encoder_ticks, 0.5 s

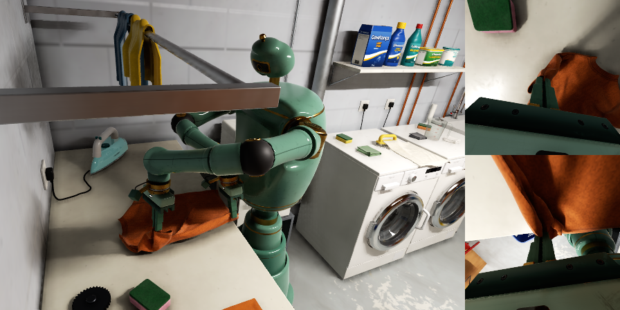R joints 82 -9 -99 99 -127 85 87, 251 163 957, -11 22 -97, -4 -98 -22, 4. L joints 107 32 -116 89 -111 87 45, 531 206 1010, 7 10 -99, 28 -96 -8, 3. Torso joints 380. Base. Camera 686 967 1638, -41 -80 -44, -91 41 9
2981,1940,923,3179,602,3016,3036,4,3265,2411,729,3057,781,3040,2564,3,380,0,0,2048

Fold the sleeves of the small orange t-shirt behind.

2955,2033,935,3282,553,2954,3065,1,3297,2274,699,3017,780,3112,2464,3,380,0,0,2048
